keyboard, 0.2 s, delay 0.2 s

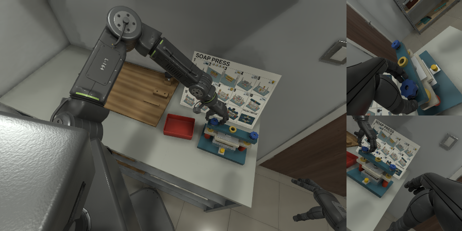R 375 503 51, -21 96 19, 31 -12 94, 81, tips 13 -10 103, 18 89 104, 3 90 105, -11 90 102, -24 88 86. L 201 581 362, -1 100 1, -97 -1 25, 44, tips 13 -11 104, 20 -67 105, 5 -68 105, -8 -34 52, -18 -33 48. Base. Camera 753, 3 83 55, 100 -4 0

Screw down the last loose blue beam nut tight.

R> w1 L> w2 q23 x1 ring 0 0 1 little 0 0 1
